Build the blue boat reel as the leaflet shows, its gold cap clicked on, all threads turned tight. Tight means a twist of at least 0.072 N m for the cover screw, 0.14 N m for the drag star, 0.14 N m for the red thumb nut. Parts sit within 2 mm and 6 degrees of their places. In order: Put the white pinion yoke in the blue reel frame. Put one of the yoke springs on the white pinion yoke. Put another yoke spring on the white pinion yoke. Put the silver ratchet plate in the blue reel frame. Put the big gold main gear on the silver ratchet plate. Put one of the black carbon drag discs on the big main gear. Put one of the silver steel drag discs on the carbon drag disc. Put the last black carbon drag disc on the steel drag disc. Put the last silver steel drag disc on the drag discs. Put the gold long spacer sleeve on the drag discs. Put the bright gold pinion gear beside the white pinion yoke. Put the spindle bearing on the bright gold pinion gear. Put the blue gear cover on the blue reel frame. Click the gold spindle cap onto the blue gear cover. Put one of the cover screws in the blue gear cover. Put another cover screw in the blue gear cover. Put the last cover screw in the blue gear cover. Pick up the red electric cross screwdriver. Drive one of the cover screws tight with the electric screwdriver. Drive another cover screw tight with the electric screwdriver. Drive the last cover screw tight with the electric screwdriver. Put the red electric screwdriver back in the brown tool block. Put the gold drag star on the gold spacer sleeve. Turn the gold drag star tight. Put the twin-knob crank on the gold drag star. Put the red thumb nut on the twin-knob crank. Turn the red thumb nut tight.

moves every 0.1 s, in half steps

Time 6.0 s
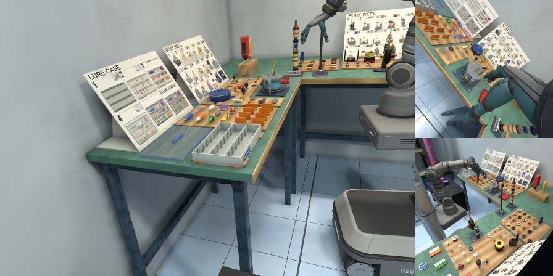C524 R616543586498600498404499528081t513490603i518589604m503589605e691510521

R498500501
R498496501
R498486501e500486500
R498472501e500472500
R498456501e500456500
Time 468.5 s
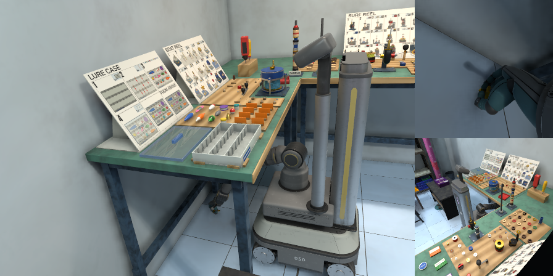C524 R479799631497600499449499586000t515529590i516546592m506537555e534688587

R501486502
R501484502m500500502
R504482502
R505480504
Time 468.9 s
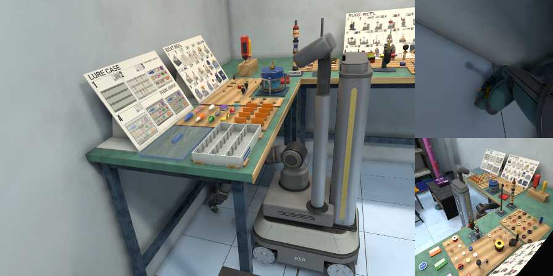C524 R480797631497600499449499586000t515529590i516546592m506537556e534686587

R506480505
R508484504
R505488504
hold
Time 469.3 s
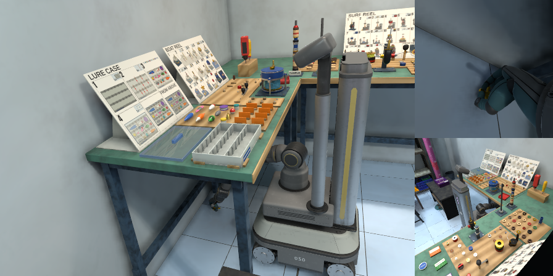C524 R481794632497600499449499586000t515529590i516546592m506537556e534682589

hold
hold
hold
R508494504
R516490509
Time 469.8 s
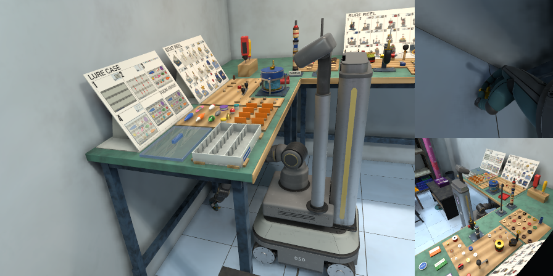C524 R481794632497600499449499586000t515529590i516546592m506537556e534682589

R521486513
R521486513
R519488514
R519490514
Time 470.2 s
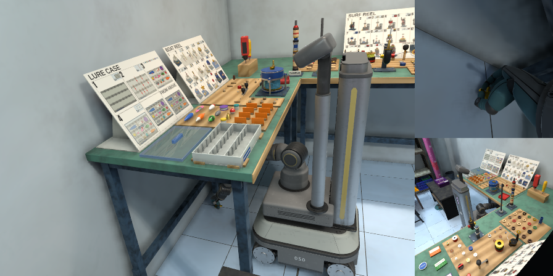C524 R484792634497600499449499586000t515529590i516546592m506537556e535679592

R522492514
R519494514
R521496513
R521498513e520496525
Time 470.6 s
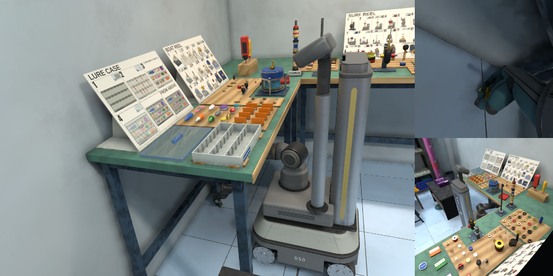C524 R487791636497600499449499586000t515529590i516546592m506537556e537677595

R519500514
R518502512
R517504510
R517504510
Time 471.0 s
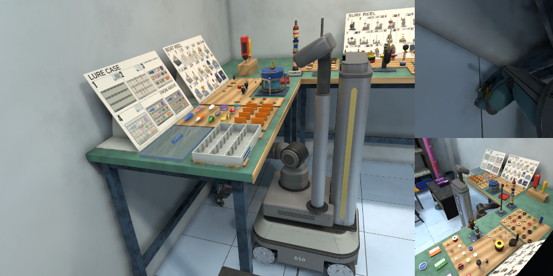C524 R490791638497600499449499586000t515529590i516546592m506537556e540677598

R514504510
R513504508
hold
hold
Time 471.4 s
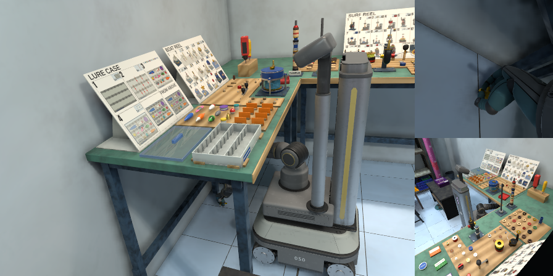C524 R492792639497600499449499586000t515529590i516546592m506537556e541677600

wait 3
R500500500
hold
Rt500501500m500500501
hold
Rm500500502
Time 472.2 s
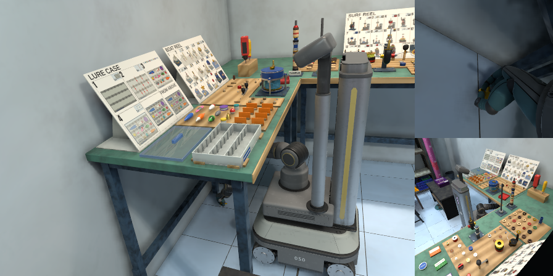C524 R492792639497600499449499586000t515529590i516546592m506537557e541677600

Rt500501500
Rm499500502
Ri500499500
hold
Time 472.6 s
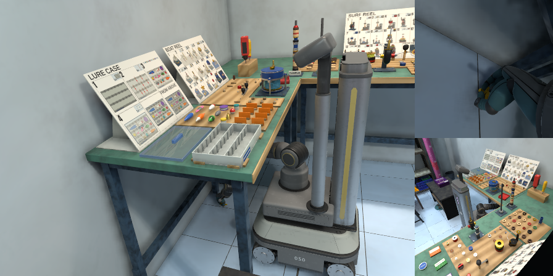C524 R492792639497600499449499586000t515528591i516546592m505537559e541677600

Rm500500501
hold
Ri500499500
Rt500502500i500498500m500500503
